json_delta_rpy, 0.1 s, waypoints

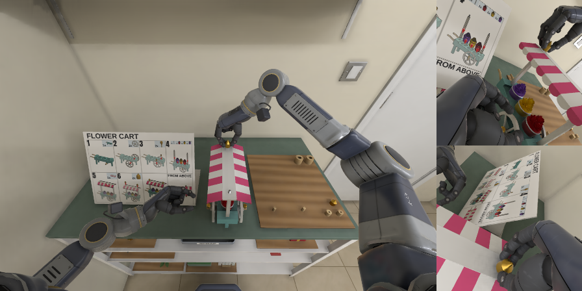R 531 -34 254, 0 0 -100, 15 99 0, 12, tips 14 33 124, 24 61 125, 6 60 125, -10 43 56, -21 41 51. L 363 89 149, -2 -97 -26, -100 2 0, 14, tips 15 -26 124, 15 -68 126, 7 -44 74, -10 -40 66, -22 -40 59. Base. Head 0 41. Camera 117 1 607, 75 0 -66, 0 -100 0

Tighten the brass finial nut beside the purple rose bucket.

{"right": {"position": {"x": 0.2, "y": 0.3, "z": -0.5}, "rotation": {"roll": 0.0, "pitch": 0.1, "yaw": -13.2}, "grip": 0.00, "thumb": {"thumb_x": 1.9, "thumb_y": 10.7, "thumb_z": -3.2}, "index": {"index_x": -1.2, "index_y": -5.6, "index_z": -1.5}, "middle": {"middle_x": -0.2, "middle_y": -5.1, "middle_z": -2.0}, "ring": {"ring_x": -0.1, "ring_y": 0.3, "ring_z": -0.2}, "little": {"little_x": 0.7, "little_y": -0.8, "little_z": 0.7}}, "left": {"position": {"x": 0.1, "y": 0.2, "z": 0.5}, "rotation": {"roll": 0.3, "pitch": 0.1, "yaw": 0.1}, "thumb": {"thumb_x": 0.1, "thumb_y": 0.1, "thumb_z": 0.0}, "index": {"index_x": -0.1, "index_y": 0.2, "index_z": 0.0}, "middle": {"middle_x": -0.8, "middle_y": -0.1, "middle_z": 0.2}, "ring": {"ring_x": 0.0, "ring_y": -0.9, "ring_z": -0.1}, "little": {"little_x": 0.1, "little_y": 0.0, "little_z": 0.1}}, "base": {"forward": 0.3, "left": 0.5, "turn_left": 0.0}, "head": {"pan": 0.2, "tilt": 0.2}}
